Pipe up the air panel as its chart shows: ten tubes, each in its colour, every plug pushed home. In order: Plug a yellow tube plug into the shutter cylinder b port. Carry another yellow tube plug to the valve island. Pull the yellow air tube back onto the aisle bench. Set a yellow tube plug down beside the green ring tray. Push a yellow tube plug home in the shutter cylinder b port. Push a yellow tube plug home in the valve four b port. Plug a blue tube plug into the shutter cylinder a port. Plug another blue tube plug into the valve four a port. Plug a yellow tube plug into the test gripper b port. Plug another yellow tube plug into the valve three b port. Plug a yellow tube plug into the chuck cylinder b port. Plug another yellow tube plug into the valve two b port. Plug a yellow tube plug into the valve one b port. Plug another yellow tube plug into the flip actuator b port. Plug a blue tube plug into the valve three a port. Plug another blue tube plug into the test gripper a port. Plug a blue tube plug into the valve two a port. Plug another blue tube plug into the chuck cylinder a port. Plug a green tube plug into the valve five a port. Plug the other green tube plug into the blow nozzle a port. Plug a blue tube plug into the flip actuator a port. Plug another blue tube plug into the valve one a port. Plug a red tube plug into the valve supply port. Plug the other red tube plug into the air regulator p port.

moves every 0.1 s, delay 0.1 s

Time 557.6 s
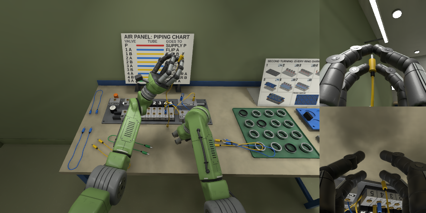C546 R529677361493596527406503467022t519481647i518519647m482519646r482481647e547636270 L513572373559420514531506405000t518506646i518494646m482488647r482512647e462629290 E500546

R489509504 L497498500
R494504501
L499499499
hold
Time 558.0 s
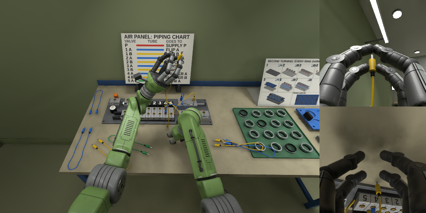C546 R524681363493596527406503467022t519481647i518519647m482519646r482481647e545636271 L513572373559420514530506405000t518506646i518494646m482488647r482512647e462628291 E500546

hold
hold
hold
hold
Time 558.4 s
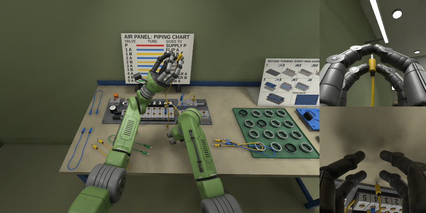C546 R524681363493596527406503467022t519481647i518519647m482519646r482481647e545636271 L513572374559420514531506405000t518506646i518494646m482488647r482512647e462628291 E500546

L501499499
hold
hold
hold
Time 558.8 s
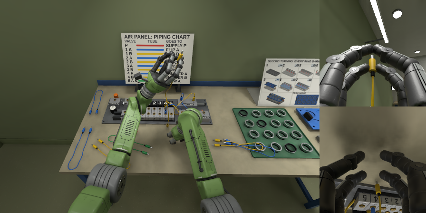C546 R524681363493596528406503467022t519481647i518519647m482519646r482481647e545636271 L513572374559420514531506405000t518506646i518494646m482488647r482512647e462628291 E500546

hold
hold
R498499501502501500500
R496499503503501500500
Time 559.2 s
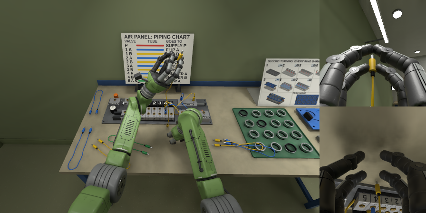C546 R524681363493596527406503467022t519481647i518519647m482519646r482481647e545636271 L513572374559420514531506405000t518506646i518494646m482488647r482512647e462628291 E500546

R494500505505502501500
R492501507506502501500
R492502508506502500500
R492501509507502500500
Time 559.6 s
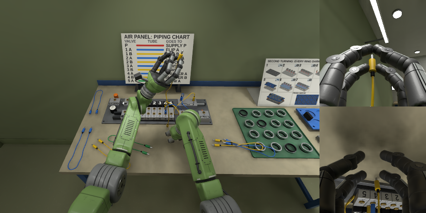C546 R522681366493594533405504469022t519481647i518519647m482519646r482481647e545637270 L513572374559420514531506405000t518506646i518494646m482488647r482512647e462628291 E500546

R493501508506503500500
R493500508505502500500
R493501509505502500500
R493502510504502500500
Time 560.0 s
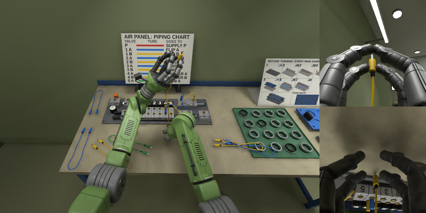C546 R519682370495591541404507473022t519481647i518519647m482519646r482481647e543638270 L513572374559420514531506405000t518506646i518494646m482488647r482512647e462628291 E500546

R494501510504501500500
R494500510503501500500
R495502510
R495500511
